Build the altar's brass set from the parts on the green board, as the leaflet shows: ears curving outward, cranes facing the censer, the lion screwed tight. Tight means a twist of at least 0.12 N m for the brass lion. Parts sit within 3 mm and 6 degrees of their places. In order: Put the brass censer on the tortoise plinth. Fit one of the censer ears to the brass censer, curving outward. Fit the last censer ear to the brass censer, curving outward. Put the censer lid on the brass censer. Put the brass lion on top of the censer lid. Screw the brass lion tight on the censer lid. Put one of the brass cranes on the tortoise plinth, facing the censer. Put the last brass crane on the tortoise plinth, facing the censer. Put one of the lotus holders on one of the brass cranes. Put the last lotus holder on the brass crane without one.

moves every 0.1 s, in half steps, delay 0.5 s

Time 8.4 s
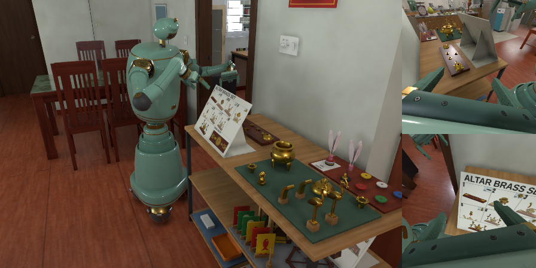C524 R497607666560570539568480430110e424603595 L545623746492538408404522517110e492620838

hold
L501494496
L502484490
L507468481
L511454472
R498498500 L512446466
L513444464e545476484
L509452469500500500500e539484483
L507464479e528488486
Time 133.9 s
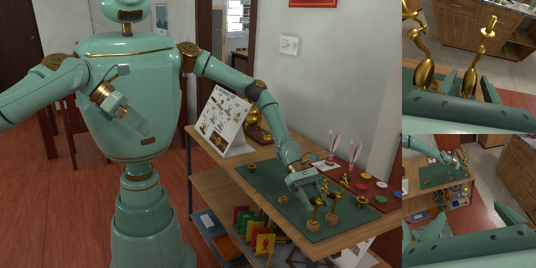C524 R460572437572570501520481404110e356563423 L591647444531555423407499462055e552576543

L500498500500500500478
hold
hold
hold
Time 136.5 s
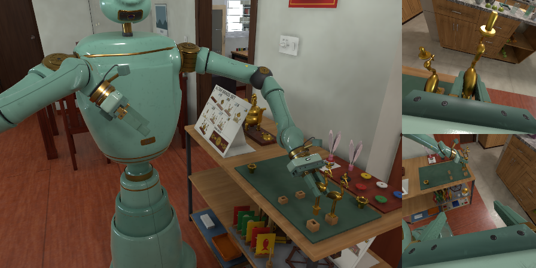C524 R460572437572570501520481404110e355563423 L591633443531555423407499462023e557563545

L501446506492522498500
L498432508490530498500
L500422510488534497500
L500424510486534497500
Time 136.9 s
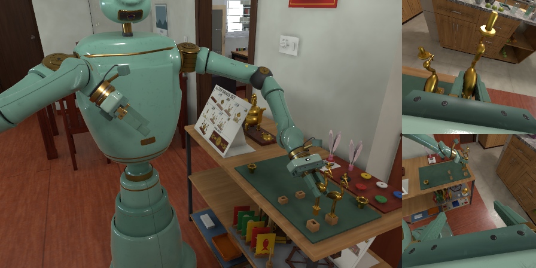C524 R460572437572570501520481404110e355563423 L591632443530555422407499464023e558562545

L500440508490526500500
L499458506494518501500
L498476501496510499500
hold
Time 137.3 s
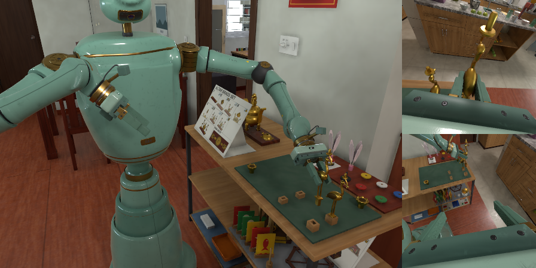C524 R460572437572570501520481404110e355563423 L591619445514548414401499483023e560558552

hold
L500494502
L498488501
L495484503500498500500
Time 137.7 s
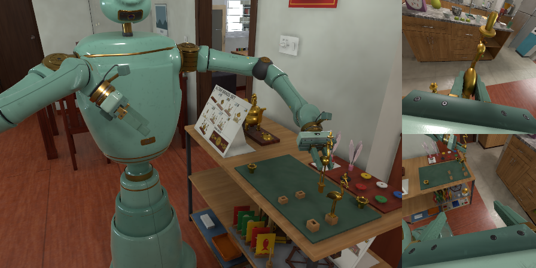C524 R460572437572570501520481404110e355563423 L591610446501544410400499498023e560555555

L495482503
L495482503
L495486503500498500500
hold
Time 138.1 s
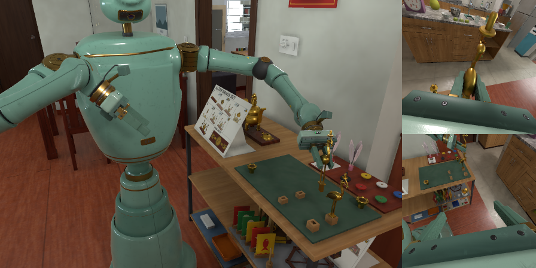C524 R460572437572570501520481404110e355563423 L591609446501543410400499498023e560555555

hold
L500496500
hold
hold
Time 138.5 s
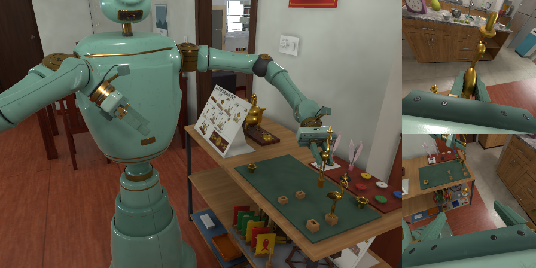C524 R460572437572570501520481404110e355563423 L590606447503544410400499497023e561552557

B498502507
B494507520
B489511535
L502498509 B485515548
B481519558
B479521565
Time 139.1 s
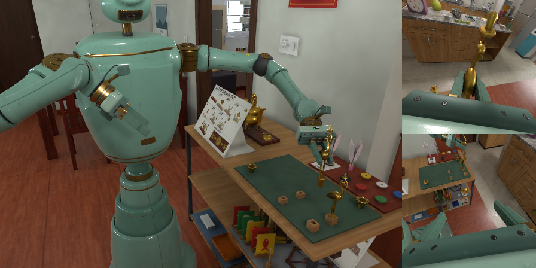C524 R460572437572570501520481404110e355563423 L590605446503544410400499496023e561552557

L498496501498500500500 B478522571
B477523573
B477522571
L498498501 B479521566
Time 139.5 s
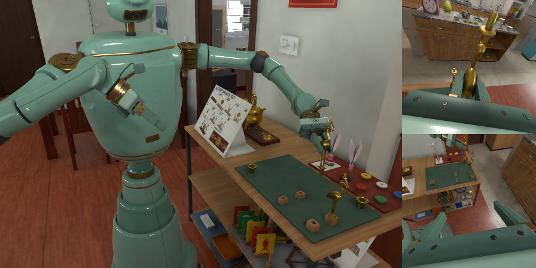C524 R473572449571570510532481407110e375563423 L601605474514544411401499484023e558552585

B481519558
B485515547
B489511535
B494507521
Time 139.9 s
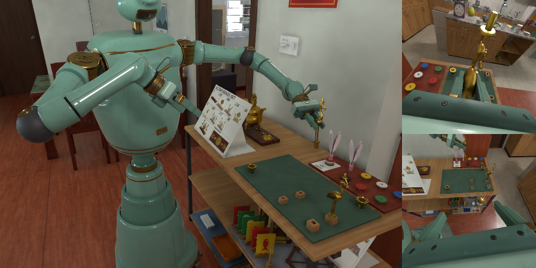C524 R493572475567570524551481416110e402563428 L613605527532543416407499464023e547552626

B498503509
B499505511
B497511524
B496516538
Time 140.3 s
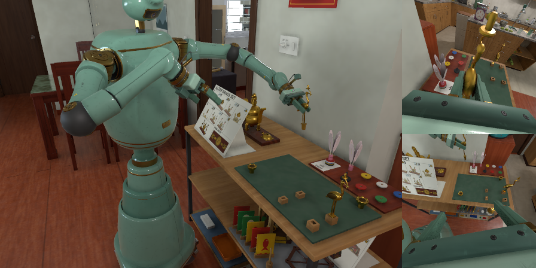C524 R504572498563570535563480425110e420563436 L614606568546543422414499449023e534553653

L499498512 B495521551
B493526561
B492529567
B491530571
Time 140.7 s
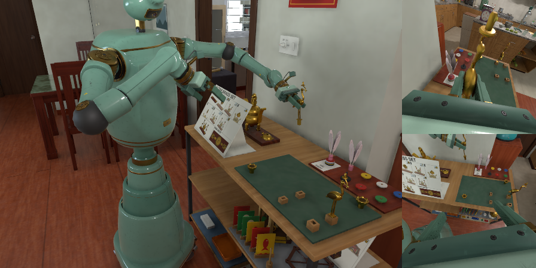C524 R506572502561570537566481428110e424563437 L614605576549543424416499446023e532553657

B491531573
B492530570
B493527564
B493524556
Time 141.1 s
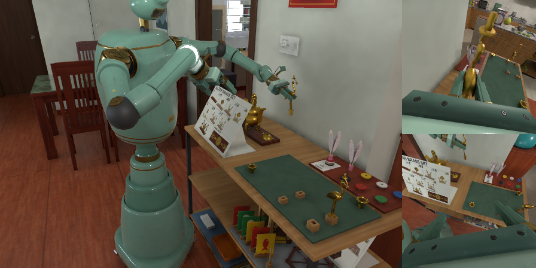C524 R519572528554570547578481440110e453563452 L612606620561543434426499432023e515552689

B495519544
B497513531
B498507516
hold
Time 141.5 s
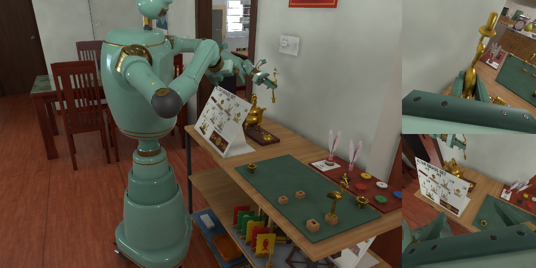C524 R528572559544570557588481456110e474563468 L601606666572543446441499420023e497552712

hold
hold
hold
hold
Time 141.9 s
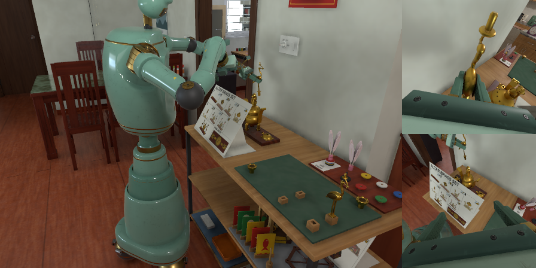C524 R530572582536570562593480468110e489563484 L588606698579543456452499412023e478552729

hold
L497498497
L486506497501504502500
L474518496503510505500
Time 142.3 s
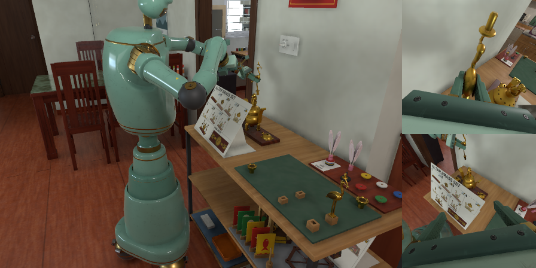C524 R530572582535570562593481469110e490563485 L587605699579543457453499412023e477552730

L457530492503520505500
L440542483503528505500
L423550477503538505500
L412556475503544505500
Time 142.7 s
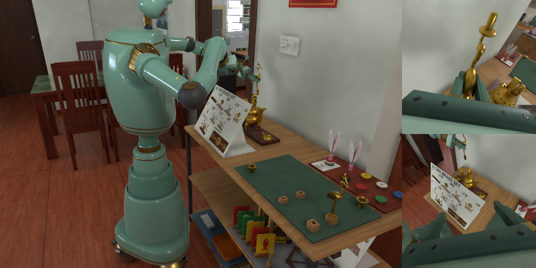C524 R530572582535570562593481469110e489563485 L587606699579543457453499412023e477552730

L406562473503548503500
L407562476503548503500
L416556480505542503500
L432548484505534503500e507508496
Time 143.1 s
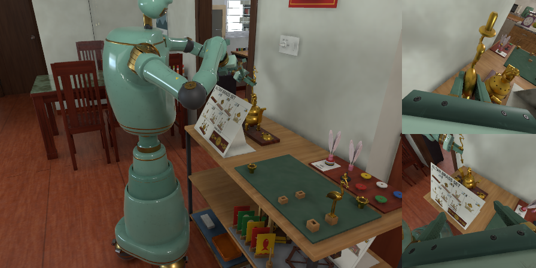C524 R530572582535570562593481469110e489563485 L578612697571547448441500419023e474554732

L451536488505522503500
L470522495503514503500
L482512498503508503500
L490506498
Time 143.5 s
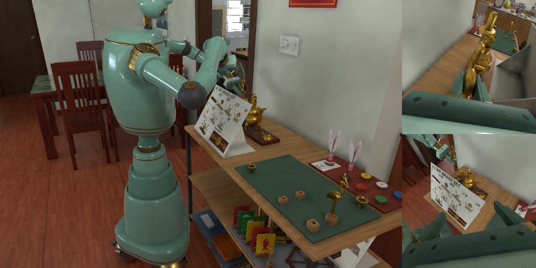C524 R530572582535570562593481469110e489563485 L559625692549550429418500443023e470559733

hold
L498498500500502500500
hold
hold
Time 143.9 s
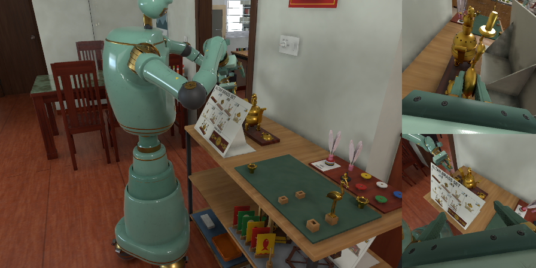C524 R530572582535570562593481469110e489563485 L548634690534554423409500460023e471561732

hold
hold
hold
L498498501
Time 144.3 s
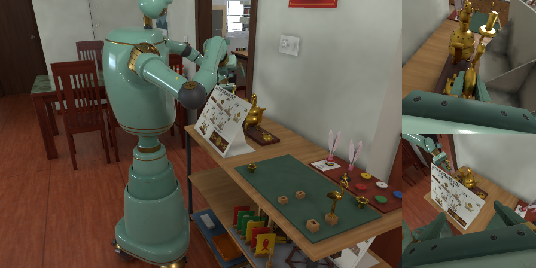C524 R530572582535570562593481469110e489563485 L547635690533555423408500461023e471561732

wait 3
L509498498
L521500497
L537500492
L545502492500498500500
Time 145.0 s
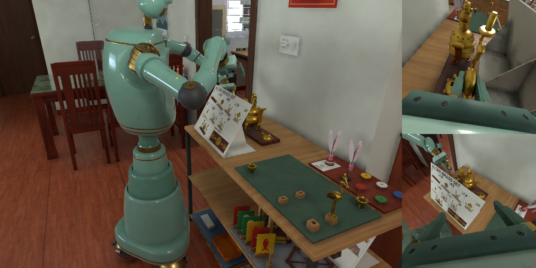C524 R530572582535570562593481469110e489563485 L547635690533555423408500461023e471561732

L543504492
L534506494500498498500
L521508497
L511506498
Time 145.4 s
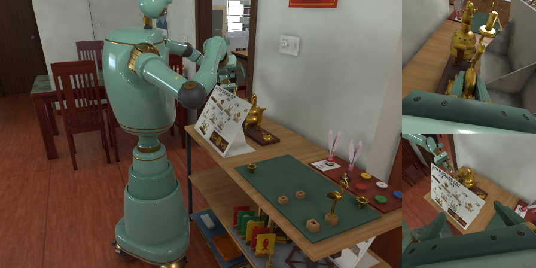C524 R530572582535570562593480469110e489563485 L551635689532555423408500461023e475562730

L502502500
hold
hold
hold
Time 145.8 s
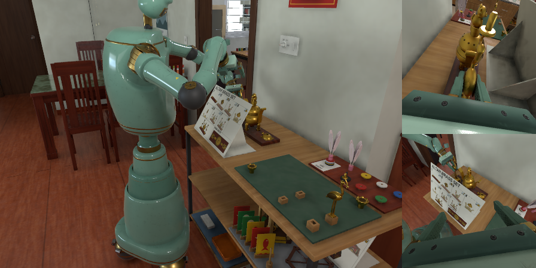C524 R530572582535570562593481469110e489563485 L559636688533554423408500460023e480565725

L498500500
L498504500500502500500
L499506498
L499508498
L498508500
L500508500
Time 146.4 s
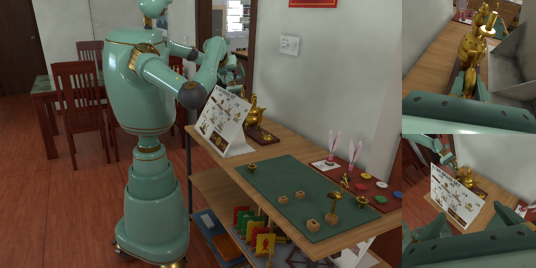C524 R530572582535570562593481469110e489563485 L559637688534554423408500460023e481566724

L500508500
L498508500500500500500
L498508500
L498508500
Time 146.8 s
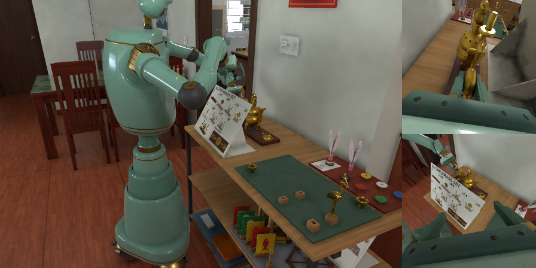C524 R530572582535570562593481469110e489563485 L559639687533555423408500461023e482567723

L498508500
L498510500
L498510500
L500508500
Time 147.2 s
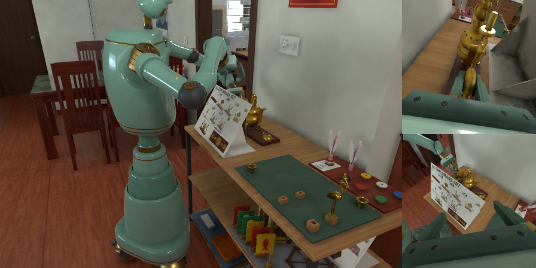C524 R530572582535570562593481469110e489563485 L559642688533555423408501461023e482569722

L500506500
L498506500
L498506500
hold
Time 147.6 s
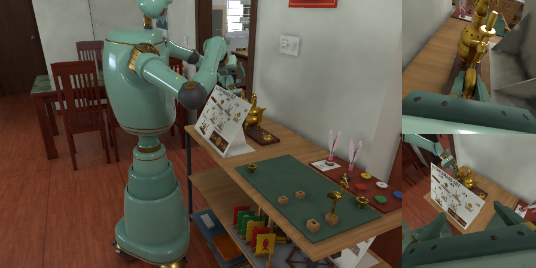C524 R530572582535570562593481469110e489563485 L559644687533555423408501461023e483571720

hold
L499504498502500500524
L499500498
hold
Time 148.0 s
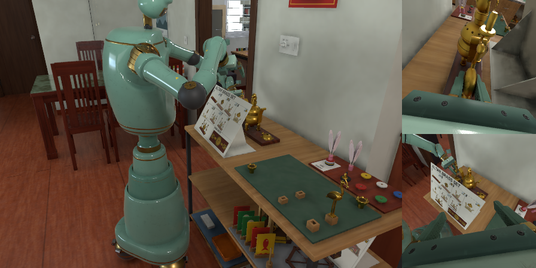C524 R530572582535570562593480469110e489563485 L559645688533554423408501461023e484572719

hold
hold
hold
hold
